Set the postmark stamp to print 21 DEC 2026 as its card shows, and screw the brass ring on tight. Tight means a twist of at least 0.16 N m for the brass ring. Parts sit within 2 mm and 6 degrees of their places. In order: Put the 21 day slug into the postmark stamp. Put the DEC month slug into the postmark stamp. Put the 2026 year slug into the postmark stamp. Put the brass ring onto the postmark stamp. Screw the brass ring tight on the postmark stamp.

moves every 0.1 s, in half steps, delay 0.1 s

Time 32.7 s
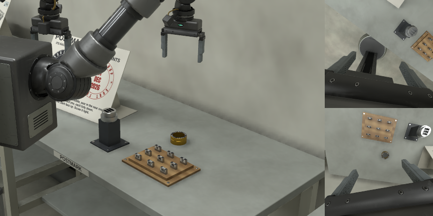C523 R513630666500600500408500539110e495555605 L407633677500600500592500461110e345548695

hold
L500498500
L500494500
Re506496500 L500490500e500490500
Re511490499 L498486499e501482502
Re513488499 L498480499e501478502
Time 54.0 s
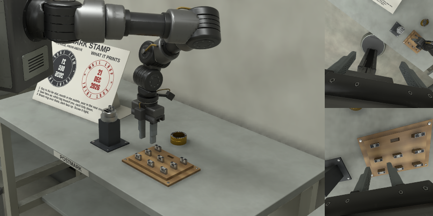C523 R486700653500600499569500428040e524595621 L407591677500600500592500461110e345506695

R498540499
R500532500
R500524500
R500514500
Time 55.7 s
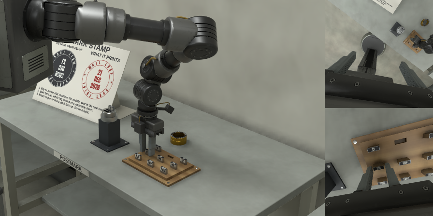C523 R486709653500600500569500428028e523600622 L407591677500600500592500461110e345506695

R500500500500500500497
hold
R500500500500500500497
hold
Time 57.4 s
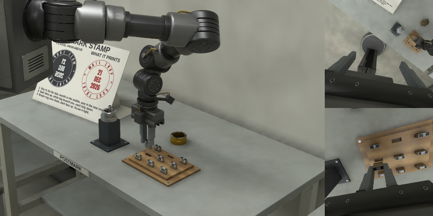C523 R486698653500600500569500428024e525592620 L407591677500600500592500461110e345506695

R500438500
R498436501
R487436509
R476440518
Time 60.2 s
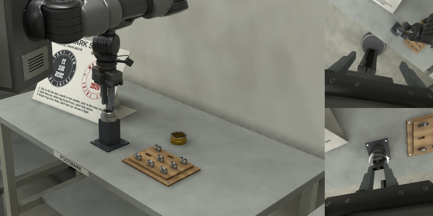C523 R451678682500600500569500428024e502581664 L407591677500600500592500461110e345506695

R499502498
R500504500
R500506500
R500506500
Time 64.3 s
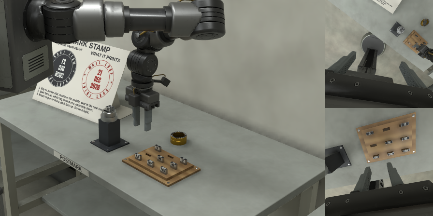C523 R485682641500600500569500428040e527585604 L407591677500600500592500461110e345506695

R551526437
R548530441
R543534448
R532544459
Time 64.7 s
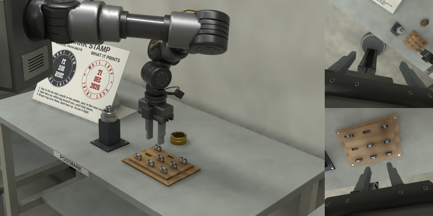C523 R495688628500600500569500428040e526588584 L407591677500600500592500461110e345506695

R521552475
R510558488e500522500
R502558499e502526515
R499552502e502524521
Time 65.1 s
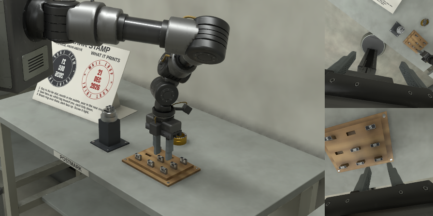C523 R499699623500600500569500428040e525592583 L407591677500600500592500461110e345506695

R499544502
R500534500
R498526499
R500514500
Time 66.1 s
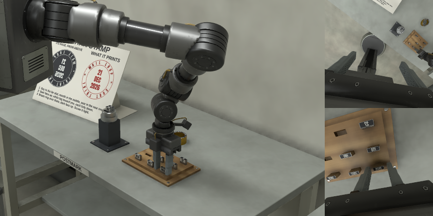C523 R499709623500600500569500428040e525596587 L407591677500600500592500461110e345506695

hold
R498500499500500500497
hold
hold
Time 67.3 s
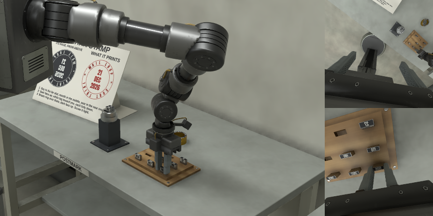C523 R499709623500600500569500428024e525596587 L407591677500600500592500461110e345506695

R500498500500500500497
hold
R498500499500500500497
R498500499
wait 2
R500490500
R500478500
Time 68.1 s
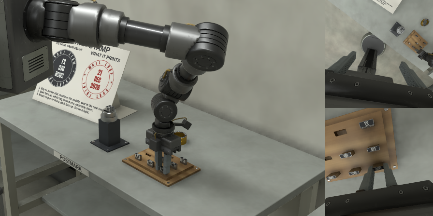C523 R499708623500600500569500428024e525595587 L407591677500600500592500461110e345506695

R500468500
R498460499
R498454499
R497448503
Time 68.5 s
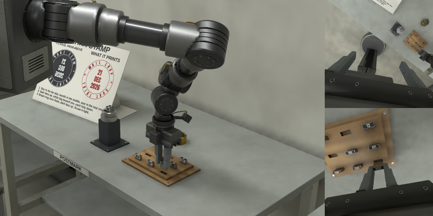C523 R499701623500600500569500428024e525592582 L407591677500600500592500461110e345506695

R491446510
R482446520
R471452531
R461456543
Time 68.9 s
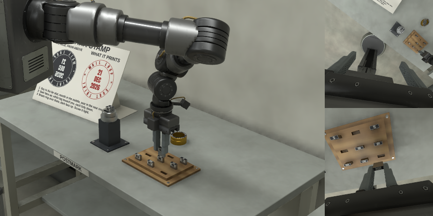C523 R495690627500600500569500428024e525590583 L407591676500600500592500461110e345506695

R457460550
R454464554
R449466556e502486604
R444468559
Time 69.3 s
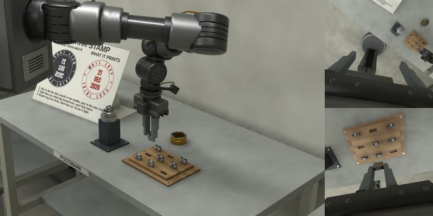C523 R486682638500600500569500428024e527588601 L407591677500600500592500461110e345506695

R444468559
R441470563500500500500e483476620
R444470561e475464622
R444470561e467464611
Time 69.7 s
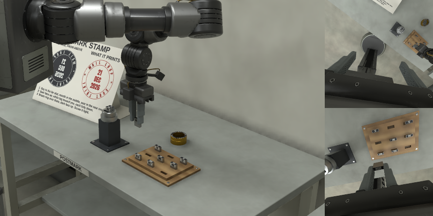C523 R475676650500600500569500428024e524583625 L407591677500600500592500461110e345506695

R444472561e461468603
R446476562e457476594
R446476560e456474585
R445476557e448460583
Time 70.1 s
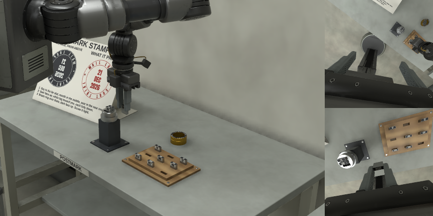C523 R464671663500600500569500428024e516577645 L407591677500600500592500461110e345506695

R447478558e446460576
R449482556e448470567
R454488554e454486556
R460496547e460492547
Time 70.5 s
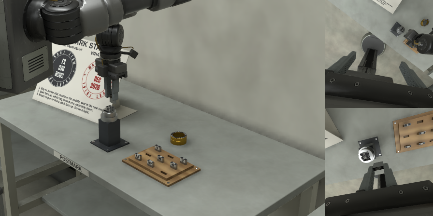C523 R453667675500600500569500428024e505571660 L407591677500600500592500461110e345506695

R470514533
R482532520
R494542507
R499540502
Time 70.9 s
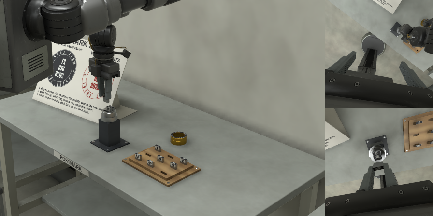C523 R449672680500600500569500428024e501575665 L407591677500600500592500461110e345506695

R500534500
R500526500
R499514498
R500504500
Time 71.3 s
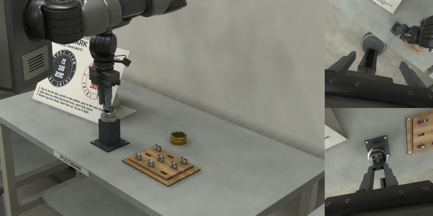C523 R449678680500600500569500428024e501580666 L407591677500600500592500461110e345506695

hold
hold
R501500498
R500502500
R500504500
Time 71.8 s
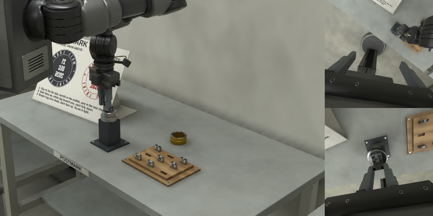C523 R449678680500600500569500428024e501580666 L407591677500600500592500461110e345506695

R500504500
R500504500
R500506500
R500508500
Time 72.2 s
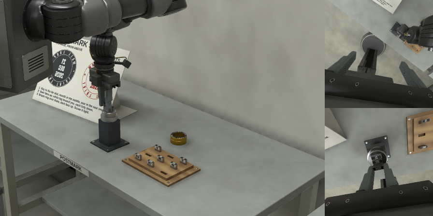C523 R449679680500600500569500428024e501581666 L407591677500600500592500461110e345506695

R500510500
R500510500
R500510500
R500510500
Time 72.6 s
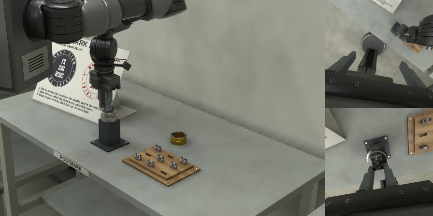C523 R449681680500600500569500428024e501583666 L407591677500600500592500461110e345506695

R500508500
R500506500
R500506500
hold
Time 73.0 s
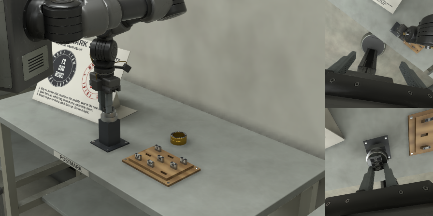C523 R449683680500600500569500428024e501584666 L407591677500600500592500461110e345506695

hold
R500500500
R500500500500500500516
hold
hold
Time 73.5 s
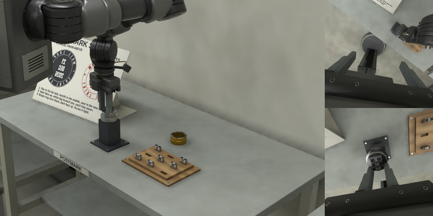C523 R449683680500600500569500428041e501584666 L407591677500600500592500461110e345506695

R498498499
hold
hold
R500500500
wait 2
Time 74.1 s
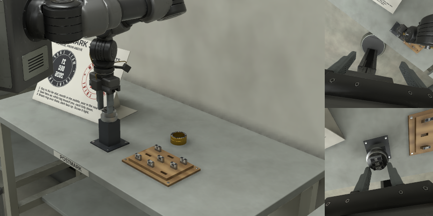C523 R449683680500600500569500428040e501584666 L407591677500600500592500461110e345506695

R500492500
R500484500500498500504
R500476500500494500500
R502474501500490500507
R510474501500486500500
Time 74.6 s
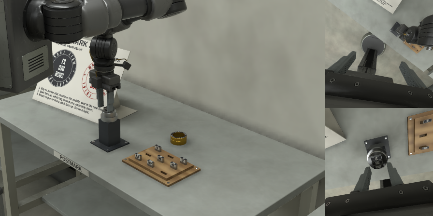C523 R449679680500600500571500430047e501581665 L407591677500600500592500461110e345506695

R520476501500480500505
R534486503500474500500
R544496506500470500505
R552502506500470500500e529490464
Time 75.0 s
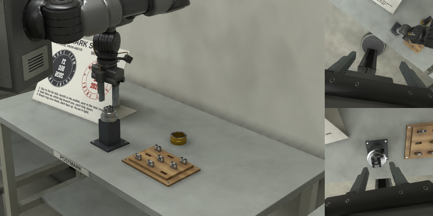C523 R454675680500600500581500442057e506578660 L407591677500600500592500461110e345506695

R555504505500470500505
R557506505500470500500
R559508506500468500506
R562510509501468498500
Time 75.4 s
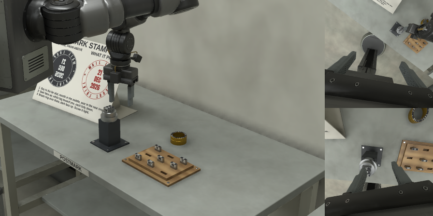C523 R466676681500600500592500460068e511577652 L407591677500600500592500461110e345506695

R564512509501470498506
R564512507500470500500
R564512507500470500506
R566512508500468500500
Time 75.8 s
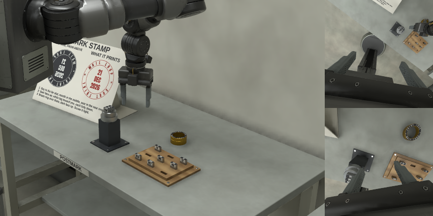C523 R479679683500600500598500482080e516578645 L407591677500600500592500461110e345506695

R568514508500468500500
R568516508500470500500
R568518508501470498500
R566520508501470498500e512518478
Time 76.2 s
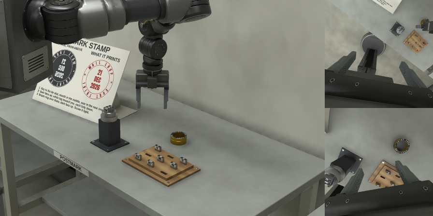C523 R493682684499600500600501503080e518580640 L407591677500600500592500461110e345506695

R566522510502468501500
R562526507500468500500
R559530506500470500500
R550538506501470498500
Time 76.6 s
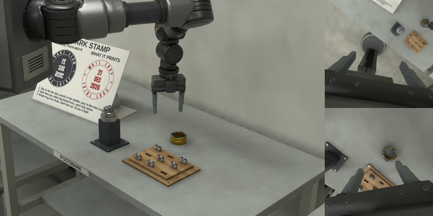C523 R506687686500600500597500526080e520583638 L407591677500600500592500461110e345506695

R540542507502470499500
R522548504500468500500
R508552500500470500500e495540505
R502552501501470498500
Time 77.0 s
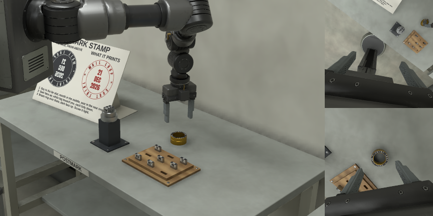C523 R513696687499600499589501546080e518589639 L407591677500600500592500461110e345506695

R502548501502470499500
R499546502502472501500
R500542500500476500500
R498536499500482500500
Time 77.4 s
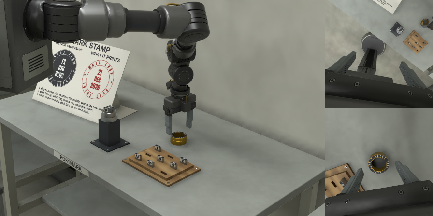C523 R514706687500600500577500563080e517596642 L407591677500600500592500461110e345506695

R498530499500486500500
R499526498
R500520500
R500512500
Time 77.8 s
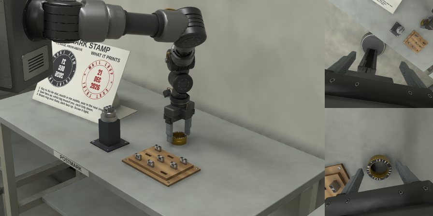C523 R513712687500600500572500570080e515599643 L407591677500600500592500461110e345506695

hold
hold
hold
hold
R500498500500500500497
